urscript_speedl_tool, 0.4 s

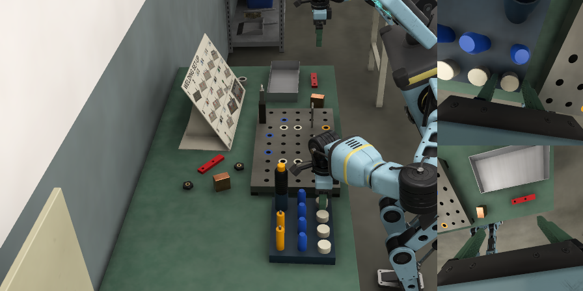R 321 929 1959, 0 100 -1, 12 1 99, 110. L 229 1118 1225, 0 100 1, 12 -1 99, 50. Base. Camera 1165, -4 59 81, 100 7 0

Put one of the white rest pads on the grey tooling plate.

speedl(in_tool([0.000, 0.000, 0.000, 0.00, 0.00, 0.00]), a=5) # right
rq_move(0) # right
speedl(in_tool([0.000, 0.000, 0.000, 0.00, 0.00, 0.00]), a=5) # left
rq_move(196) # left
set_base([0.000, 0.000, 0.000])
